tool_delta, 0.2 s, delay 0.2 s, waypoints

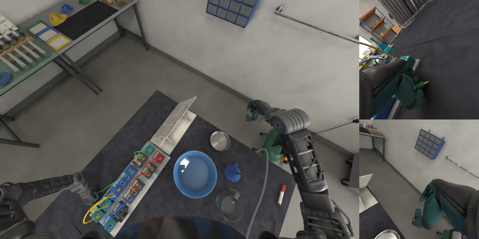R 348 566 253, -16 99 4, 24 0 97, 12, tips 17 28 107, 17 66 107, 7 44 74, -10 41 66. L -561 941 -175, 12 99 3, -25 0 97, 11, tips 17 -28 107, 17 -66 108, 7 -44 74, -10 -40 66. Base. Head 0 69. Camera 947, 0 93 36, 100 0 0

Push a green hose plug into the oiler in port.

R500500500500500500499t500500500i500500500m500500500r500500499 L502503499500501501493t500495500i501505500m500500500r500500501 B500500500
